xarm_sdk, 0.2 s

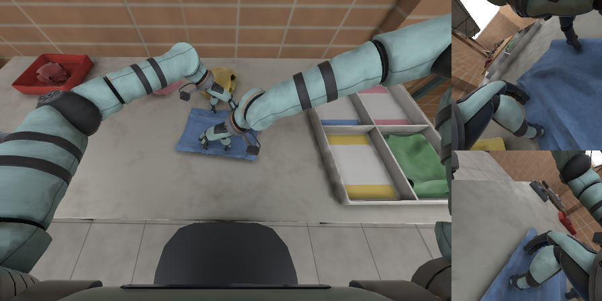R 426 31 20, 0 4 -100, 12 99 4, 52, tips 12 7 104, 18 71 105, 3 72 105. L 577 9 18, 0 -4 -100, 12 99 -4, 53, tips 12 -6 105, 18 -72 105, 3 -72 105. Base. Head 0 49. Camera 193 0 449, 46 0 -89, 0 -100 0
right.set_servo_cartesian([426.2, 30.8, 20.4, 177.8, -0.1, 173.3])
right.set_gripper_position(548)
right.move_thumb(12.4, 6.9, 104.4)
right.move_index(18.2, 71.4, 105.0)
right.move_middle(3.5, 71.7, 105.1)
left.set_servo_cartesian([576.8, 8.7, 17.6, -177.8, 0.0, 173.3])
left.set_gripper_position(554)
left.move_thumb(12.2, -6.5, 104.7)
left.move_index(17.6, -71.7, 105.3)
left.move_middle(3.2, -71.5, 105.3)
base.move(0.0, 0.0, 0.0)
head.move(0.0, 48.7)

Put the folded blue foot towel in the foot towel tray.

right.set_servo_cartesian([425.2, 31.7, 13.4, 177.8, -0.1, 173.3])
right.set_gripper_position(552)
right.move_thumb(12.4, 7.3, 104.4)
right.move_index(18.2, 71.0, 105.0)
right.move_middle(3.5, 71.8, 105.1)
left.set_servo_cartesian([576.1, 8.7, 11.0, -177.9, 0.0, 173.2])
left.set_gripper_position(560)
left.move_thumb(12.2, -6.1, 104.7)
left.move_index(17.6, -72.1, 105.3)
base.move(0.3, 0.0, 0.0)
